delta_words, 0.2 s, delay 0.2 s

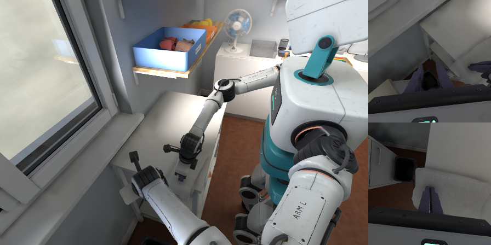R -31 744 457, -16 98 6, 33 -1 95, 4. L -183 629 343, -31 86 39, 79 0 62, 40. Base. Camera 1545, -2 66 75, 100 2 0

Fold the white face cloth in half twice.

R left 1 down 1 near 2 tipaway 0 open 3 L down 1 B500500500
